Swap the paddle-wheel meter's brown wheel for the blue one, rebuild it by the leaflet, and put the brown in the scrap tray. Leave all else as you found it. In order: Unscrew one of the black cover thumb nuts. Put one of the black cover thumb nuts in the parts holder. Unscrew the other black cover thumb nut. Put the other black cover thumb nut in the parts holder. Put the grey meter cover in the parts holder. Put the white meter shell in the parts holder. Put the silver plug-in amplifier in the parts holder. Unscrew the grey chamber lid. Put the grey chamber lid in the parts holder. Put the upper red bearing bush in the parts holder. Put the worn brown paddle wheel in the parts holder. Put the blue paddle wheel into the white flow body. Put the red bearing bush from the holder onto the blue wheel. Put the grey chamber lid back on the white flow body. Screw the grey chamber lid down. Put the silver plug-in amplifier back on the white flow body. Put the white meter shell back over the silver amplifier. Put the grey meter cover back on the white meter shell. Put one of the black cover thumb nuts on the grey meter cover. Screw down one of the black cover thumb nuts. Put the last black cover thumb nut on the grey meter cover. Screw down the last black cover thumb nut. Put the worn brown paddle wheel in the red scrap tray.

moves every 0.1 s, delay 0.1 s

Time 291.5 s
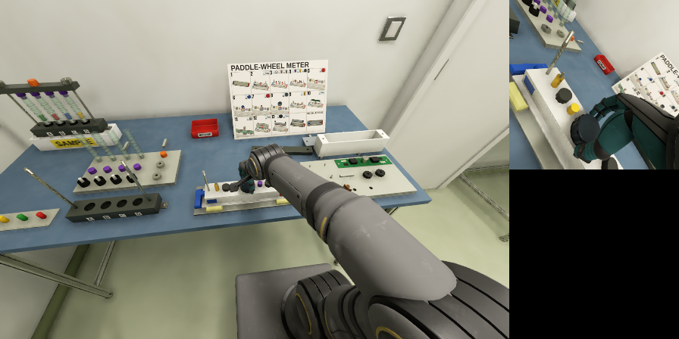C547 R494616343501600500449500586050t512507604i520570605m505570605e541548254 E493547

R500500501500455501500t501505500i500495500m500495500
R500500501500469501500t501505500
R500500501500484501500t501505500i500495500
R501500501500496500500t500501500i500499500m501500500
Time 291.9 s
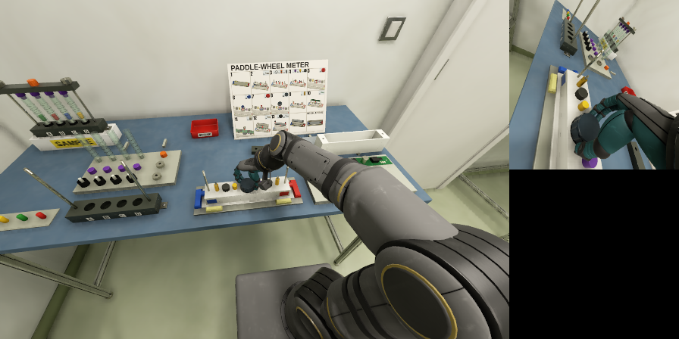C547 R494616343500600500414500552044t513510604i520567605m505566605e542547261 E493547

R501500500500510500500t500508500i500497500m500498500
R501500500500526500500t500516498i500493499m500494499
R500500500500541500500t501520497i499490499m500491498
R500500501500551500500
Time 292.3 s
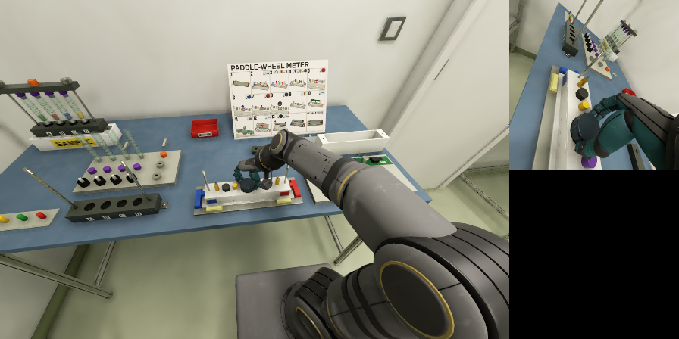C547 R495616343500600500427500569041t512512604i520567605m505566605e542548257 E493547

R500500501500557500500t502520496i499488498m500490497
R500500501500559500500
R499500501500561500500t503520496
R499500501500564499500i498490499m500491498
